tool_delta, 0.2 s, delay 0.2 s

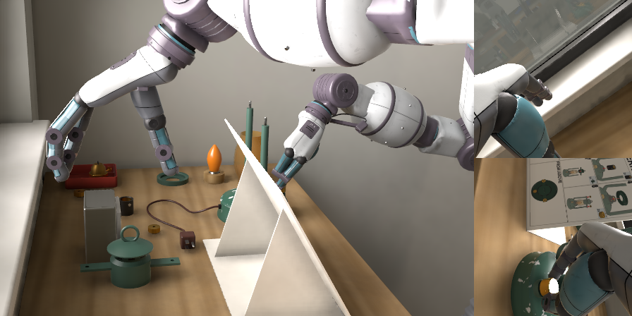R 117 521 1451, -43 89 18, -38 0 -92, 10, tips 21 37 153, 24 79 155, 9 55 80. L -155 289 862, 0 100 0, 99 0 11, 119, tips 21 14 152, 30 -130 154, 6 -130 154. Base. Camera 598, 1 30 95, 100 -3 0

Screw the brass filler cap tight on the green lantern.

R500501500516499530490t504524492i502479493m500500500 L500499499t500500500i500500500m500500500 B500500500
